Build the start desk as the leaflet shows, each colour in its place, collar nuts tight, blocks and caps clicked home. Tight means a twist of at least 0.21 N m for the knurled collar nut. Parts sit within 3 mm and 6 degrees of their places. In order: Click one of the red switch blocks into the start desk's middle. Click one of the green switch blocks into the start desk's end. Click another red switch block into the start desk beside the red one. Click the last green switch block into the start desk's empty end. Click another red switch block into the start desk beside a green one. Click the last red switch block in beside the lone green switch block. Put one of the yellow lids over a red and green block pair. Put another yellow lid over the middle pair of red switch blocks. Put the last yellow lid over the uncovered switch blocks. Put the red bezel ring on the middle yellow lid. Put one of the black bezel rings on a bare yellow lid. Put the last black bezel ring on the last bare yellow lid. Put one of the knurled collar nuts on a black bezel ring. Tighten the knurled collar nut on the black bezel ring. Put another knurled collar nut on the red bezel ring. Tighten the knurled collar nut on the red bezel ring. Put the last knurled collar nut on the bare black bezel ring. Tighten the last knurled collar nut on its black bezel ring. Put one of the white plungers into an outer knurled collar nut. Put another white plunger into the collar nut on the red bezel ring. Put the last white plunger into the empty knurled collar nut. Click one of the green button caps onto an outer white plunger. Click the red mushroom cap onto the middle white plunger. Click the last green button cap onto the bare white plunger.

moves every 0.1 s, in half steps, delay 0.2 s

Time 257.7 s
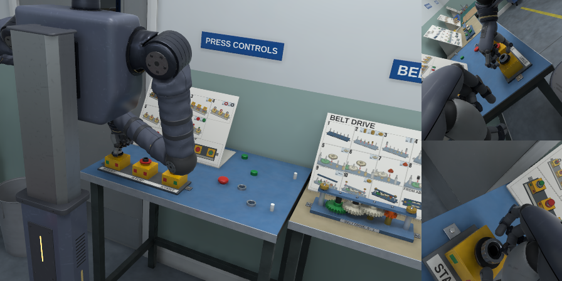C522 R426657593500600500496500600030t516516607i516578607m506543574r490540566l478539559e489624520 L369629632523596486417526549019t515477625i515430625m506457574r490459566l478461559e306567588

R500500500499442502500
R499500502499440502500e562468537
R499500502501442503500
R500500500499442502500
R500500500500440500500
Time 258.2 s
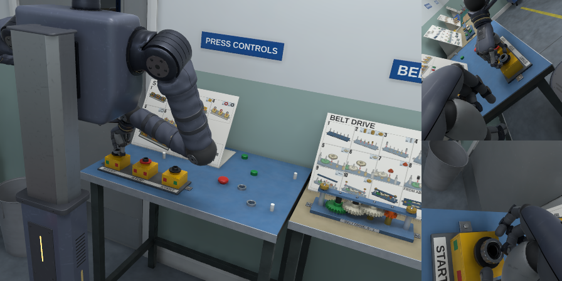C522 R426657594500600501447500585029t516516607i516578607m506543574r490540566l478540559e504618528 L369629632523596486417526549019t515477625i515430625m506457574r490459566l478461559e306567588

R500500500500440500500
R500500500499442502500
R499498502499442502500
R499498502499440502500
R498500499499440502500
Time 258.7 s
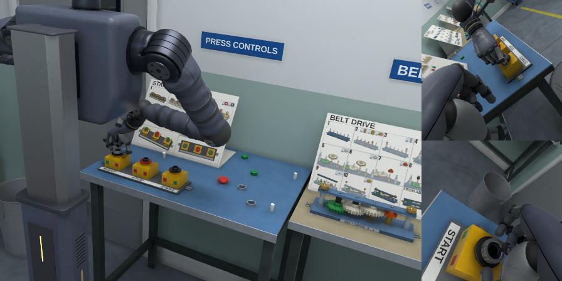C522 R426657594500600501410500544029t516516607i516578607m506543574r490540566l478540559e514608540 L369629632523596486417526549019t515477625i515430625m506457574r490459566l478461559e306567588

R498500499498442499500
R498500499498442499500
R497500501499440502500
R498500499499440502500
R498498499500442500500
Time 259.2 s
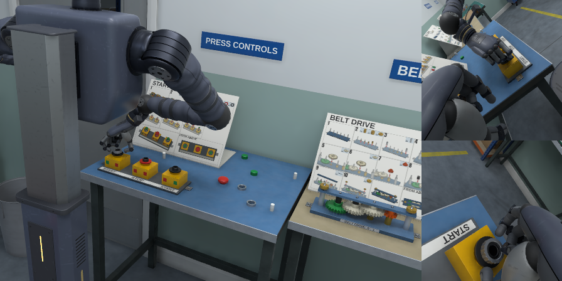C522 R426657594500600500401500489029t516516607i516578607m506543574r490540566l478540559e514598554 L369629632523596486417526549019t515477625i515430625m506457574r490459566l478461559e306567588

R498500499500442500500
R499500497500440500500
R501500498500440500500
R500500500500442500500
R500500500501442498500
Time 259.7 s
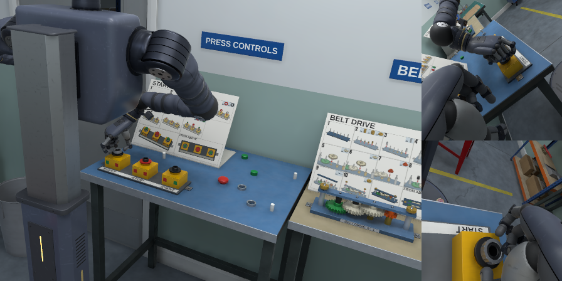C522 R425657594499600500422499437029t516516607i516578607m506543574r490540566l478540559e503594563 L369629632523596486417526549019t515477625i515430625m506457574r490459566l478461559e306567588

R500500500501442498500
R498500499500442500500
R498500499500440500500e448478525
R501500498501440498500
R501500498501446498500
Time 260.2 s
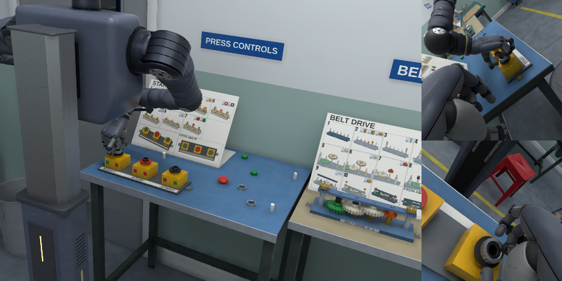C522 R425657594499600500467499405029t516516607i516578607m506543574r490540566l478540559e490590570 L369629632523596486417526549019t515477625i515430625m506457574r490459566l478461559e306567588

R501500498498454499500
R501500498498464499500
R500500500500474500500e480506499
R498500499500484500500
hold
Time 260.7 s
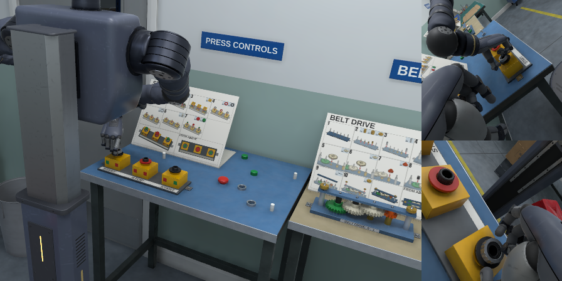C522 R425657593500600499511499401029t516516607i516578607m506543574r490540566l478540559e479586574 L369629632523596486417526549019t515477625i515430625m506457574r490459566l478461559e306567588

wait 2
Rt500505499i500495500
hold
Rt501505499i501495500
Rt501503500i501495500
Ri501495500
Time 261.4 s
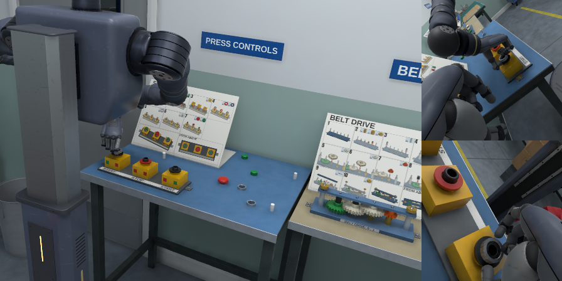C522 R425657593500600499516499401024t516520606i516574607m506543574r490540566l478540559e477587574 L369629632523596486417526549019t515477625i515430625m506457574r490459566l478461559e306567588

Rt500502500i500495500
Rt500502500i500495500
Rt500499500i500499500
Rt500502499i500498499m500500499r500500499
R502500501t501505498i501495497m500500497r500500497l501500498
Rt501507498i501493497
Rm500500497r500500497l501500497
